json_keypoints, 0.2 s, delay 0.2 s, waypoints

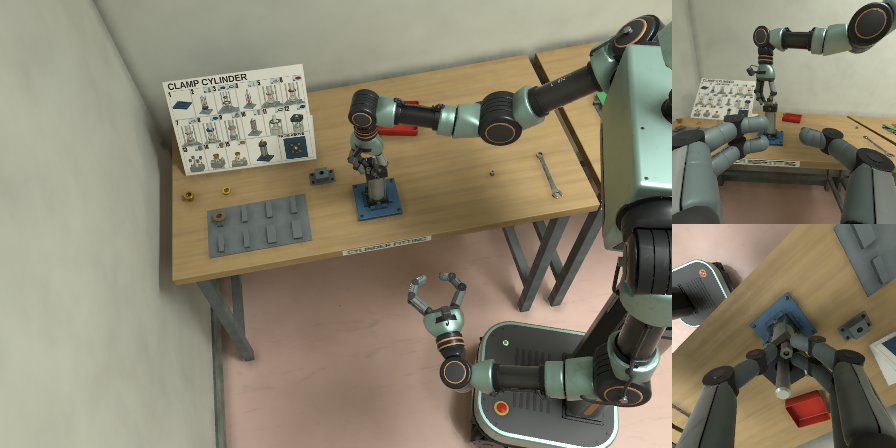R 629 -222 1040, 0 -1 -100, 96 -27 0, 14, tips 0 -16 146, 12 15 146, -12 15 146. L 422 95 1080, 37 -92 11, -93 -37 0, 29, tips 0 24 129, 12 -23 131, -12 -23 131. Base. Camera 395 754 2317, 19 -52 -84, -97 -21 -9
{"right": {"points": [629.5, -220.9, 1160.2, 612.6, -217.7, 1040.2, 645.6, -226.9, 1040.2], "thumb": [0.0, -16.2, 146.0], "index": [11.5, 14.9, 146.1], "middle": [-11.5, 15.3, 146.3]}, "left": {"points": [377.7, 205.4, 1067.6, 398.9, 85.4, 1080.4, 444.7, 103.6, 1080.3], "thumb": [0.0, 23.5, 129.2], "index": [11.5, -23.0, 130.6], "middle": [-11.5, -22.7, 130.5]}, "base": [0.0, 0.0, 0.000]}

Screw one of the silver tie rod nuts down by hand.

{"right": {"points": [628.6, -221.9, 1160.8, 613.1, -229.6, 1040.8, 644.7, -216.9, 1040.8], "thumb": [0.0, -16.3, 146.0], "index": [11.5, 15.0, 146.1], "middle": [-11.5, 15.4, 146.2]}, "left": {"points": [377.7, 205.6, 1067.7, 399.0, 85.7, 1080.4, 444.5, 103.8, 1080.4], "thumb": [0.0, 24.2, 129.4], "index": [11.5, -23.2, 130.3], "middle": [-11.5, -22.6, 130.1]}, "base": [0.4, -0.1, 0.000]}
